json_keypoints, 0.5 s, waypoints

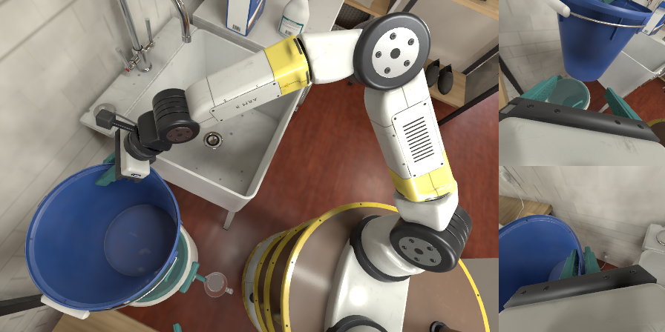R 787 25 474, 54 47 -70, 60 -80 -8, 17. L 523 287 393, 63 -59 -51, -68 -73 0, 110. Camera 477 92 1038, 3 -40 -92, -90 -40 14
{"right": {"points": [722.5, -31.6, 557.4, 776.2, 39.8, 475.3, 798.1, 10.7, 472.4]}, "left": {"points": [447.9, 357.3, 454.8, 479.0, 239.5, 393.4, 567.5, 334.7, 393.2]}}

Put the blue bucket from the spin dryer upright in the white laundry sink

{"right": {"points": [704.1, -101.9, 654.7, 762.9, -35.9, 572.9, 774.8, -51.8, 571.0]}, "left": {"points": [447.9, 357.2, 454.8, 479.1, 239.5, 393.3, 567.5, 334.8, 393.2]}}
